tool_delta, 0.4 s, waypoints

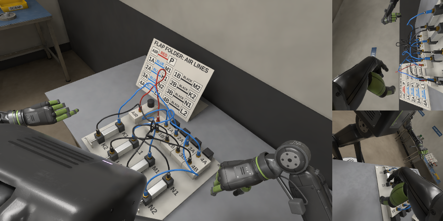R 206 595 260, -1 100 8, -100 0 -3, 31, tips 15 15 125, 15 79 125, 6 43 74, -10 40 66, -21 40 59. L -322 574 542, 56 34 75, -80 47 38, 32, tips 15 -15 125, 15 -79 126, 7 -44 74, -10 -40 66, -21 -39 59. Base. Camera 826, 4 71 70, 100 -6 0

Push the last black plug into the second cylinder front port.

R500430530501499505499t500500500i500500500m500500500r500500500l500500500 L500501500500500500500t500500500i500500500r500500500l500500500 B500500500
